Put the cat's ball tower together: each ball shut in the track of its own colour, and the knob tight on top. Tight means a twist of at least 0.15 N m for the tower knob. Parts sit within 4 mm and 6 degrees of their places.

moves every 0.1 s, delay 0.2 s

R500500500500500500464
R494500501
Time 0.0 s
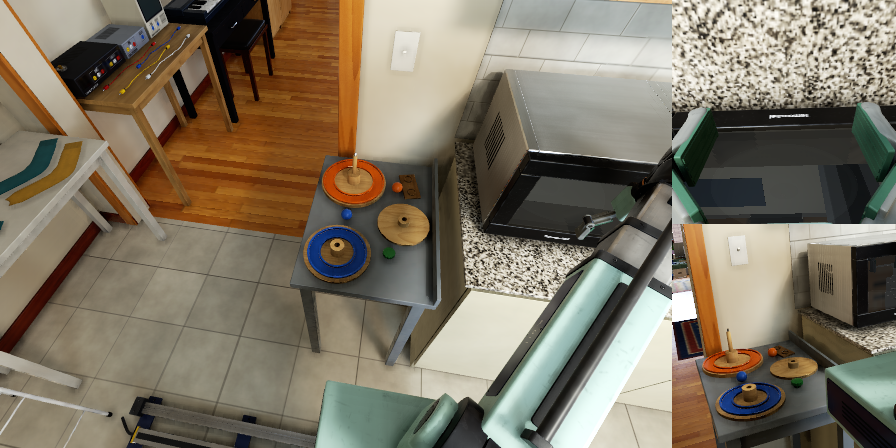C553 R645645350499600501401499517096e628594333

R486500502500499500500
R473500505500498500500
R462501509500496500500
R454502511500494500500
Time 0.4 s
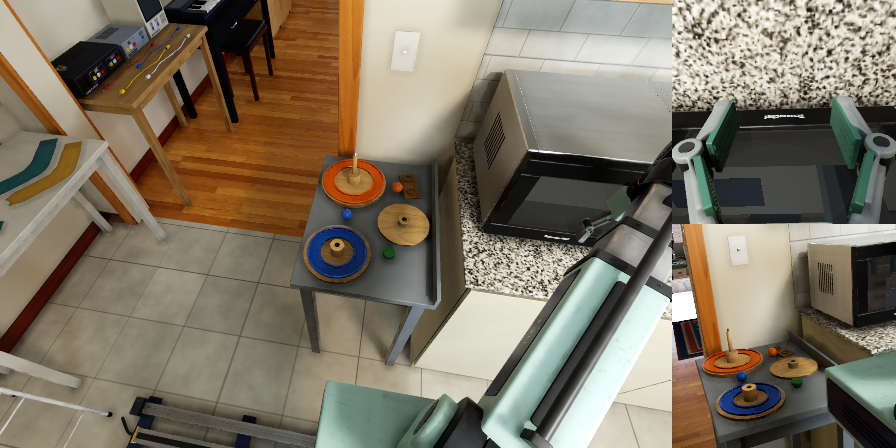C553 R640645351499600501401499516060e624594333

R450503512500493500500
R448503513500492500500
R446504514500490501500
R445503514500489501500
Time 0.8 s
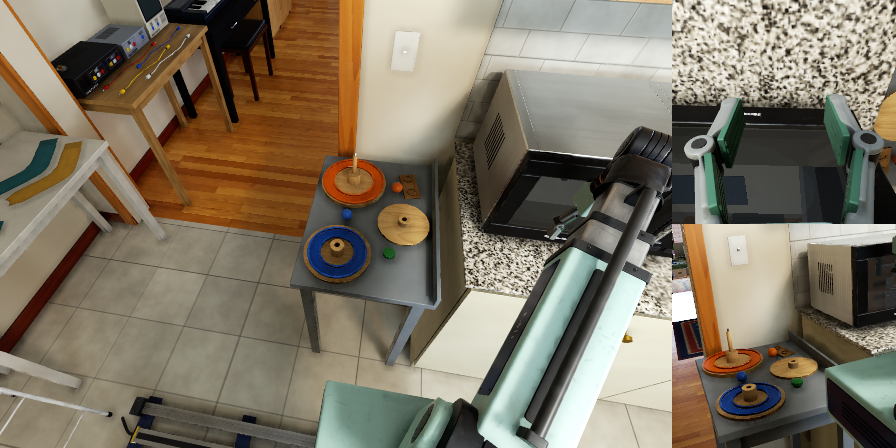C553 R623646355500600500400500508060e608595336

R445503513500488501500
R445504515500487500500
R446505519501485500500
R447507522501483501500
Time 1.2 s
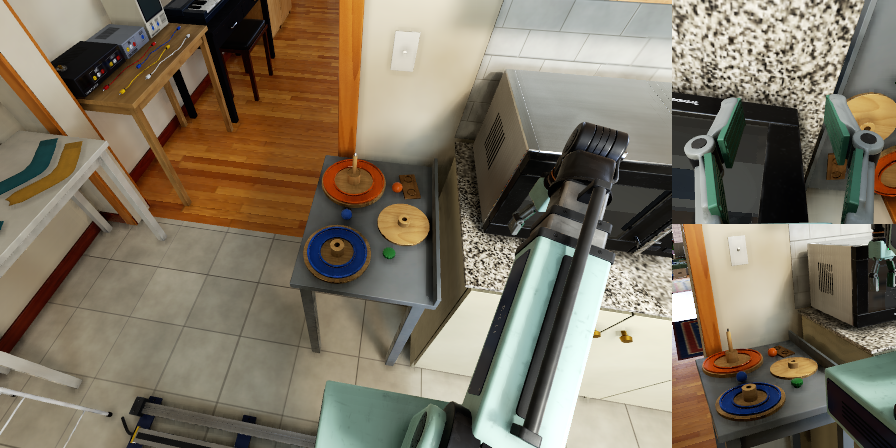C553 R603647360500600500400499493060e592596339

R449507523500481501500
R450508523500480501500
R452508524500479501500
R456509525500479501500
